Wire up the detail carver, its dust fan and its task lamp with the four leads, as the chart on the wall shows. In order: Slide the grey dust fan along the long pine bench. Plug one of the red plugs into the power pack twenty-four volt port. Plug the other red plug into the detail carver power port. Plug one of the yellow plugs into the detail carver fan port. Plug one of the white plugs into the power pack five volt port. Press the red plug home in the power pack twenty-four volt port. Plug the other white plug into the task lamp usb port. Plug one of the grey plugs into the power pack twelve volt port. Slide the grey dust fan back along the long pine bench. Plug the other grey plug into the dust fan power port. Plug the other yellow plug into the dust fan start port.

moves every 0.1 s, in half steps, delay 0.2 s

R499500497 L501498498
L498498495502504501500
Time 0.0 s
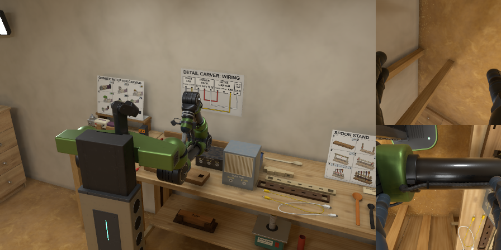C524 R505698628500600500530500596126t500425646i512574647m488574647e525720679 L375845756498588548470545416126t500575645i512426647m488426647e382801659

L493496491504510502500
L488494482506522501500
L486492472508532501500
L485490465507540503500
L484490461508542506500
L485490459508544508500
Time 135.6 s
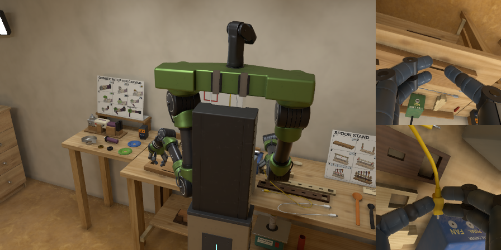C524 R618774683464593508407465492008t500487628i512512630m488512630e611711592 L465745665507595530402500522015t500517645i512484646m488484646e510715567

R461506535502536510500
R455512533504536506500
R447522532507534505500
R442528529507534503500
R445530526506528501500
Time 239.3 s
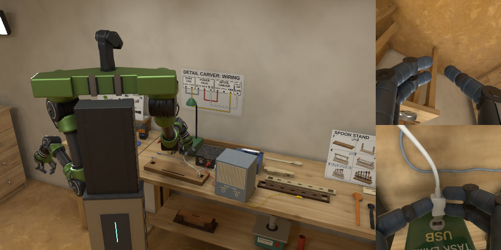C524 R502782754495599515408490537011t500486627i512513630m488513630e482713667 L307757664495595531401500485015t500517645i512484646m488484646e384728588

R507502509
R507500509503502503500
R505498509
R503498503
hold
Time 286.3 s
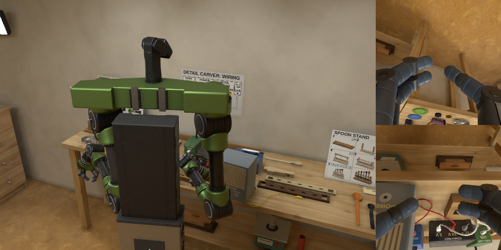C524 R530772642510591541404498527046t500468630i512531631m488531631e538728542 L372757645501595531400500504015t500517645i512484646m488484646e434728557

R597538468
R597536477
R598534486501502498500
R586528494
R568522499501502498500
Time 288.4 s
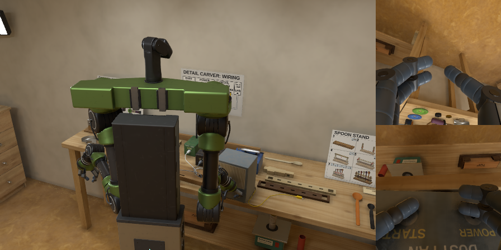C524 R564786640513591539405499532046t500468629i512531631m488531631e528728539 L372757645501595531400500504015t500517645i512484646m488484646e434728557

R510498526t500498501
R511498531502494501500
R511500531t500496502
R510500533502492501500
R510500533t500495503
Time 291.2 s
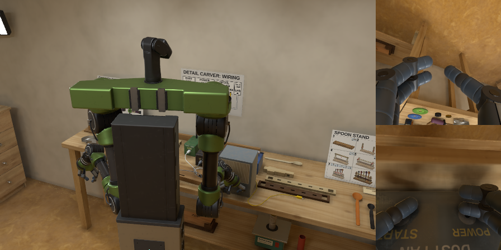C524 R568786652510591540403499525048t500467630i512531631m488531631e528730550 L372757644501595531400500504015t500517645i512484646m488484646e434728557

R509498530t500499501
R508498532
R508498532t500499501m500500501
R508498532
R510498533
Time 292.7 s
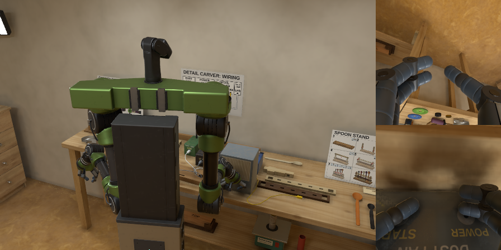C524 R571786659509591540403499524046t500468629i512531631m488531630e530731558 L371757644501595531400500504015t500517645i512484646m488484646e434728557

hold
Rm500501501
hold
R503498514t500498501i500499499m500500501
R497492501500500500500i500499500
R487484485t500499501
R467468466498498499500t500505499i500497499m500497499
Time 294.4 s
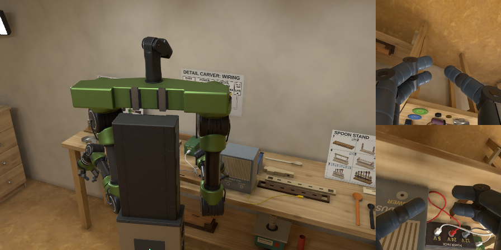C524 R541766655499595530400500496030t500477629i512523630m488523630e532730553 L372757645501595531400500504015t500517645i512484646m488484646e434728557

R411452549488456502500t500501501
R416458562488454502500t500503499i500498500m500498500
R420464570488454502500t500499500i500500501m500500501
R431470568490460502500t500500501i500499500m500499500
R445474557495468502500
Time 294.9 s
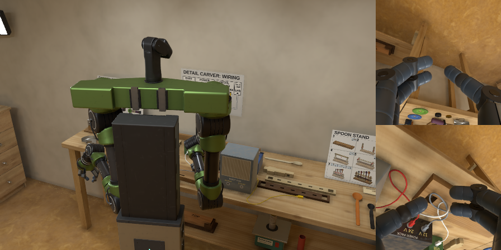C524 R523757665491597521406498466025t500479629i512521630m488521630e530731568 L372757645501595531400500504015t500517645i512484646m488484646e434728557

R465482535497480501500m500499500
R482490516499490502500
hold
hold
hold
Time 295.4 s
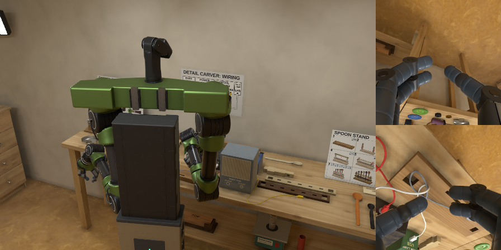C524 R515754673487598516412496453025t500479630i512520630m488520630e527730578 L372757645501595531400500504015t500517645i512484646m488484646e434728557

R486500511500494500500
R471500527498484499500
R449502548496472498500
R433504565496464498500
R421510572497458497500
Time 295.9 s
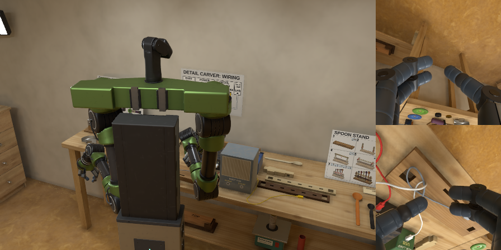C524 R512754677486598514415496447025t500479630i512520630m488520630e526729581 L372757645501595531400500504015t500517645i512484646m488484646e434728557

R416516573497456497500
R416520568497456497500
R417522566496454498500
R416524564496454498500
R415528561496454498500
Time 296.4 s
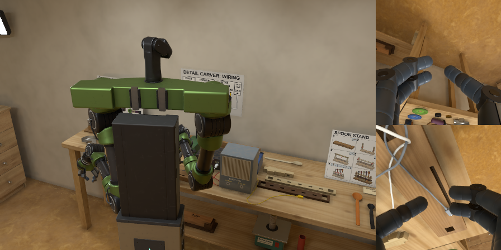C524 R495758692486599506434496425025t500479630i512520630m488520630e519724595 L372758645501595531400500504015t500517645i512484646m488484646e434728557

R414534557496458498500
R418542554498462499500
R421554551498466499500
R427562547498468499500
R438560538497472501500
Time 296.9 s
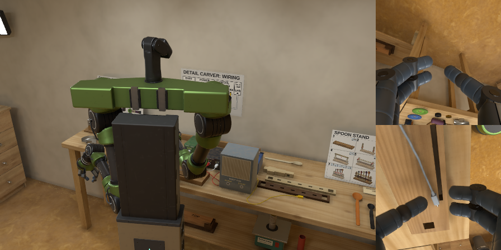C524 R478765704487599499459494409025t500479630i512520630m488520630e512717608 L372758645501595531400500504015t500517645i512484646m488484646e434728556

R451550527499478502500
R471532516
R487516505502494501500
hold
hold
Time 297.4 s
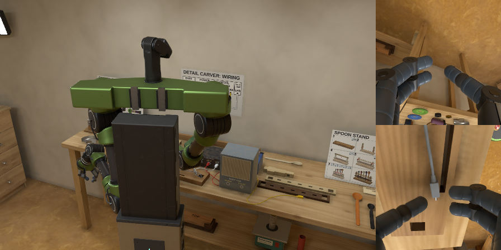C524 R469774710487599496472492404025t500479630i512520630m488520630e507710616 L371758645501595531400500504015t500517645i512484646m488484646e434728556

hold
R503502499
R504508500
R507516499
R509520500t500501499
R510524498i500499500m500499500
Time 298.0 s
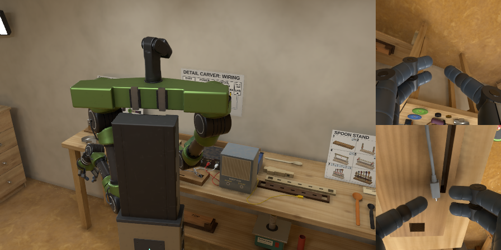C524 R469775710487599496472493404025t500479630i512520630m488520630e507710616 L372758645501595531400500504015t500517645i512484646m488484646e434728556

R510524498502502501500
R507524499
R505526498
R503522497
R501518498
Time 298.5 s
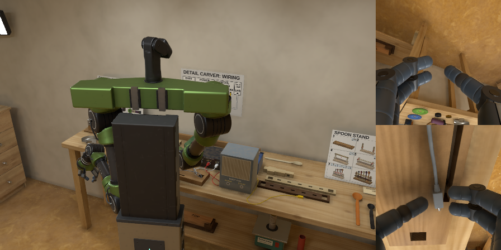C524 R470781710487599497471493404023t500479629i512520630m488519630e507710616 L372758645501595531400500504015t500517645i512484646m488484646e434728556

hold
hold
Rt500499501
hold
Rt500502501i500496500m500496500
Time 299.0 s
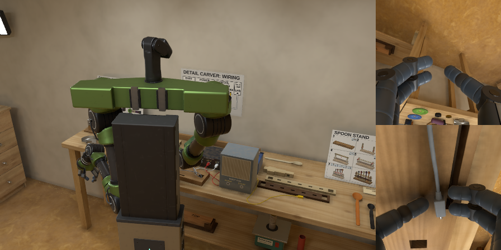C524 R471783710487599497471494404022t500480628i512519630m488519630e507710617 L372758645501595531400500504015t500517645i512484646m488484646e434728556

Rt500503501m500495500
Rt500503501i500495500m500495500
Rt500504501i500495500m500495500
Rt500504501i500495500m500495500
Rt500504501i500495500m500495500
Rt500498501i500495500m500501500
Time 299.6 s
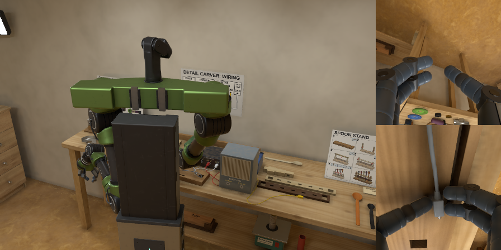C524 R470783711487599497471494404010t500486629i512513630m488513631e507710617 L372758645501595531400500504015t500517645i512484646m488484646e434728556

Rt500499500i500501500m500499499
Rt500504498i500497498m500495498
Rt500509495i500494496m500492496
Rt500512493i500492495m500490495
Rt500510494i500492496
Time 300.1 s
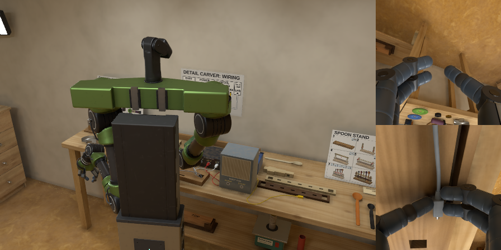C524 R470783710487599497471494404007t500487628i512510630m488511630e507710617 L372758645501595531400500504015t500517645i512484646m488484646e434728556

hold
hold
hold
R502496496
R502490496
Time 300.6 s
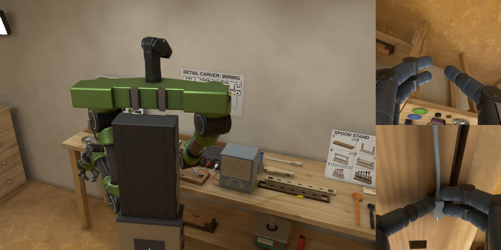C524 R470783710487599497471493404006t500488627i512510629m488511630e507710617 L372758645501595531400500504015t500517645i512484646m488484646e434728556

R502484496
R502478496
R502472496
R502470496
R502468496
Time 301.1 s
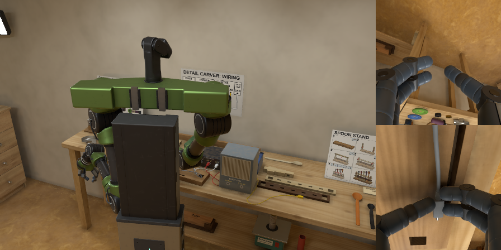C524 R470781710487599497471493404006t500488627i512510630m488511630e507710616 L372758645501595531400500504015t500517645i512484646m488484646e434728556

R502470496
R501478498
R501486498
hold
hold
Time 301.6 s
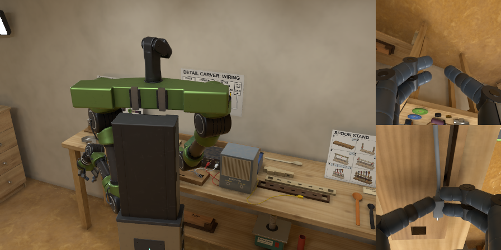C524 R470776710487599497471493404006t500488627i512510630m488511630e508711615 L372758645501595531400500504015t500517645i512484646m488484646e434728556

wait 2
R499484497501500503500
R497468497504502506500
R493444495506504511500
R490428493506506516500
R488418493506506520500
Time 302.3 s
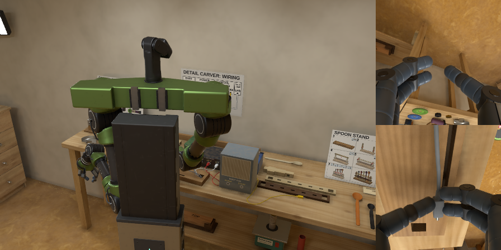C524 R470773710485599498471494405006t500488627i512510630m488511630e508713614 L372758645501595531400500504015t500517645i512484646m488484646e434728556

R488416488506506520500
R487414485506506520500
R487414484506506520500
R485412485508508521500
R485410485508510521500
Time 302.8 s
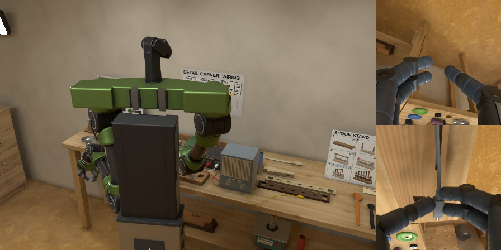C524 R467757708472596504467495406005t500488627i512510630m488511630e511716610 L372758645501595531400500504015t500517645i512484646m488484646e434728556

R484412482508510521500
R484410482508510523500
R484412482508510521500
R485416480506510520500
R486428483505508518500
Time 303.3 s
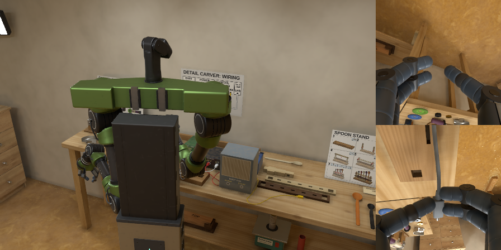C524 R464741706460591511462495407005t500488627i512510630m488511630e512717607 L372758645501595531400500504015t500517645i512484646m488484646e434728556

R491442485504506515500
R495464491
hold
hold
R501496498
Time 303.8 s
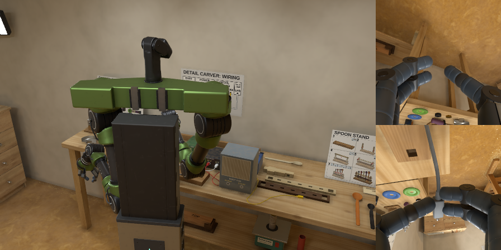C524 R461727703451585518458494409005t500488627i512510630m488511630e512718606 L372758645501595531400500504015t500517645i512484646m488484646e434728556

hold
hold
R506484502503504503500
R513470510506510507500
R523448517508518512500
R532432522511524516500
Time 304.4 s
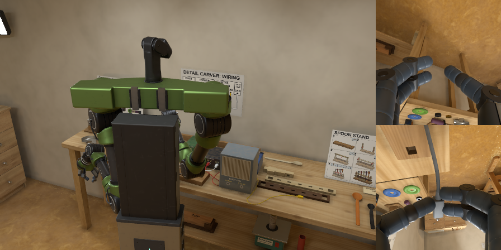C524 R461725704450584520456495410005t500488627i512510630m488511630e512718607 L372758645501595531400500504015t500517645i512484646m488484646e434728556

R537422525512528518500
R541418526512528518500
R546418524514528519500
R547418523514530519500
R549420519514532519500
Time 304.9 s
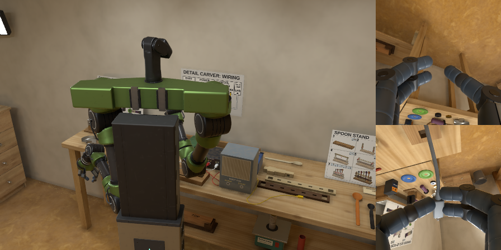C524 R468710709445576535441495419005t500488627i512510630m488511630e513717609 L372758645501595531400500504015t500517645i512484646m488484646e434728556

R551420518514534517500
R553422514517536516500
R556426511518538514500
R560430507520540515500
R564434504518538514500
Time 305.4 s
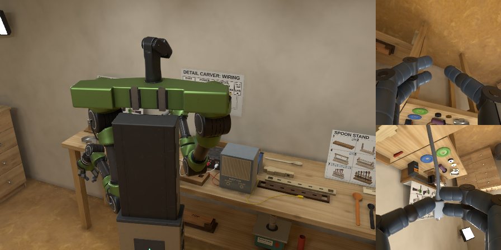C524 R478694714448564556425495434005t500488627i512510630m488511630e514716610 L372758645501595531400500504015t500517645i512484646m488484646e434728556

R557444499517534512500
R547456497513526510500
R530472496508518506500
R516484498
hold
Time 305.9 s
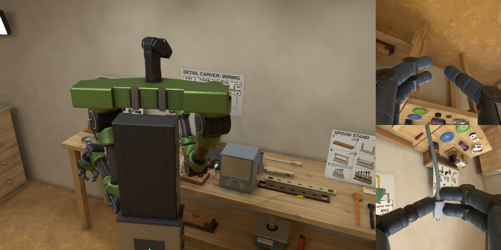C524 R489684714457554572413495452005t500488627i512510630m488511630e515717610 L372758645501595531400500504015t500517645i512484646m488484646e434728556

hold
hold
hold
hold
hold
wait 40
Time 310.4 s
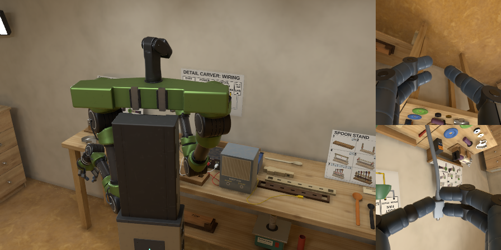C524 R490683714458553573412495453005t500488627i512510630m488511630e515717610 L372758645501595531400500504015t500517645i512484646m488484646e434728556

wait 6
R506508485498504499500
R512520472494508498500
R520538454488516497500
R525550441485522495500
R530560430483524495500
R532564427481526494500
R536566426481526494500
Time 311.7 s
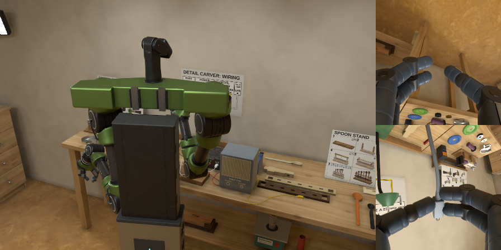C524 R493689708465558573408494462005t500488627i512510630m488511630e515720604 L372758645501595531400500504015t500517645i512484646m488484646e434728556

R537566429481528494500
R538568432481528494500
R538568433481528494500
R537568435480524496500
R539570436480522496500
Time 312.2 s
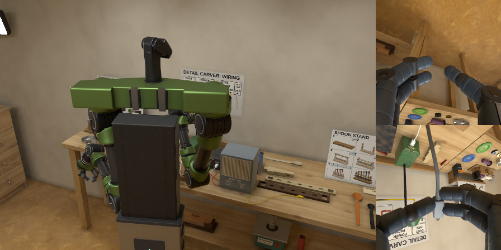C524 R499702695480568571403494478005t500488627i512510630m488511630e517724595 L372758645501595531400500504015t500517645i512484646m488484646e434728557

R539570436482518497500
R540568437482514497500
R540566437483510499500
R541566435483510499500
R543568436485508500500
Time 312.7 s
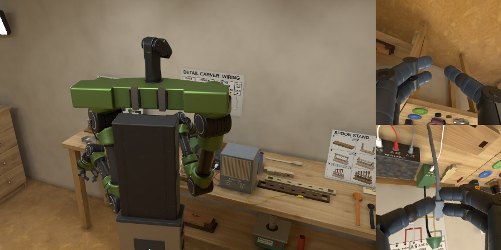C524 R506716682491577564400494493005t500488627i512510630m488511630e521728585 L372758645501595531400500504015t500517645i512484646m488484646e434728557

R543570436485508500500
R546570439483508499500
R548572440483510499500
R551572443481510498500
R554572447480512500500
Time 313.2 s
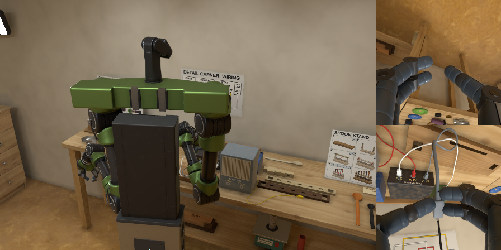C524 R516732668495584554400494501005t500488627i512510630m488511630e528731569 L372757645501595531400500504015t500517645i512484646m488484646e434728557

R557572453480512500500
R563572460478512499500
R568570469477512499500
R571570476472514499500
R575570478470514498500
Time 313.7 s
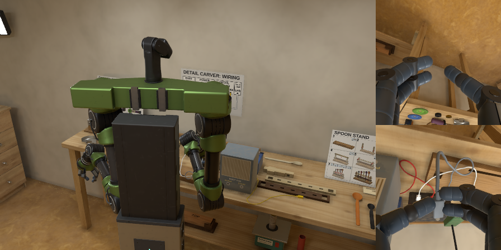C524 R527747659499591542401495509005t500488627i512510630m488511630e531731561 L372757645501595531400500504015t500517645i512484646m488484646e434728557

R574568480468514497500
R575570478469514495500
R572570479469514495500
R570574478467514495500
R568574484467516495500
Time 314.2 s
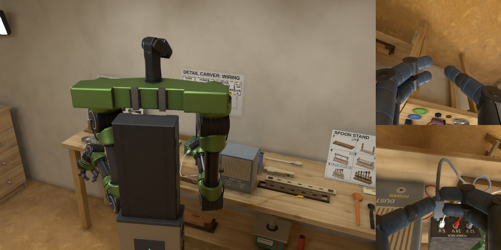C524 R542761654503597523402499519005t500488627i512510630m488511630e531731563 L372757645501595531400500504015t500517645i512484646m488484646e434728557

R565578491473512497500
R560576502483510499500
R550568511490506498500
R539550515496504498500
R524530510
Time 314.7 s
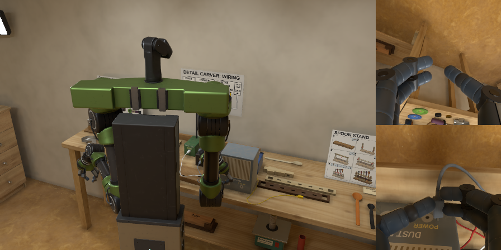C524 R554775652506600504404505527005t500488627i512510630m488511630e531731568 L372757645501595531400500504015t500517645i512484646m488484646e434728557

R513514506
hold
hold
hold
R501500503503498499500
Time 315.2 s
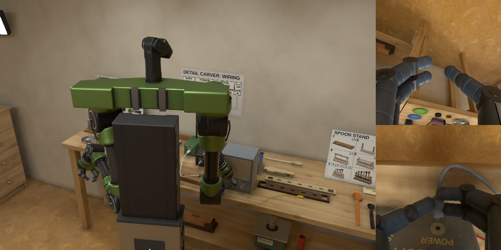C524 R559782654507600503404506529005t500488627i512510630m488511630e532731571 L372757645501595531400500504015t500517645i512484646m488484646e434728557

R503500508
R503500512505498498500
R504500515
R505500513505500498500
R505500513505500498500
R505500509
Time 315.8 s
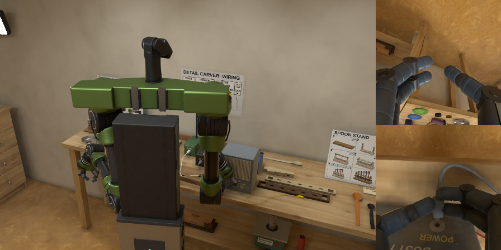C524 R560782656507600505404506528005t500488627i512510630m488511630e532730572 L372757645501595531400500504015t500517645i512484646m488484646e434728557

hold
hold
hold
hold
hold
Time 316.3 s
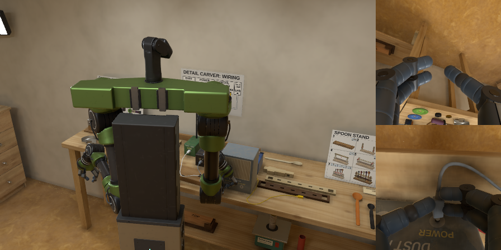C524 R561783658508599507404506528005t500488627i512510630m488511631e532730573 L372757645501595531400500504015t500517645i512484646m488484646e434728557

hold
R500498500
R501498503
R504498506
R503498508
R504498511
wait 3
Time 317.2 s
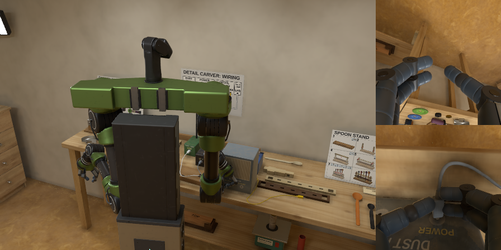C524 R561782659508599506404506528005t500488627i512510630m488511631e532730574 L372757645501595531400500504015t500517645i512484646m488484646e434728557

R503498508
R504498511
R507498514
R507498514
R508498517
R506498516
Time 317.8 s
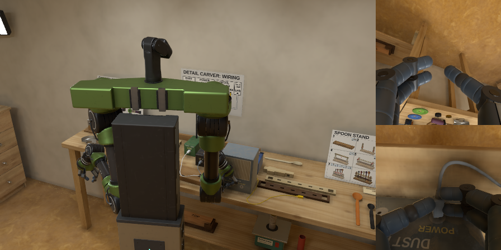C524 R561782660508599506404506528005t500488627i512510630m488511631e532730575 L372757645501595531400500504015t500517645i512484646m488484646e434728557

R505498513
hold
hold
R505498513
hold
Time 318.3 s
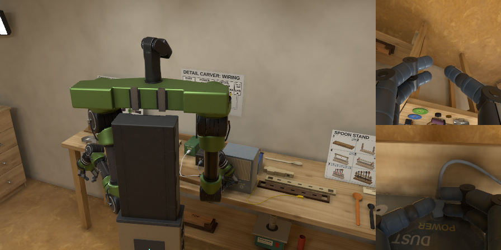C524 R562782661508599506404506528005t500488627i512510630m488511631e532730576 L372757644501595531400500504015t500517645i512484646m488484646e434728557

hold
R504498511
R502498505
R501498503
R500498500
R501498498
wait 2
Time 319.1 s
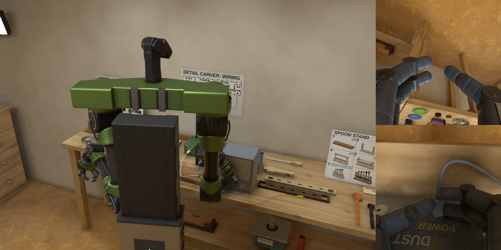C524 R562782660508599507404506528005t500488627i512510630m488511631e532730576 L372757645501595531400500504015t500517645i512484646m488484646e434728557

hold
R502498501t500508497i500494497m500492496
R501498503t500501499i500501499m500499498
Rt500494501i500508500m500506499
R501498503t500491502i500510501m500508500
Rt500491502m500508500
Rt500495502m500504501
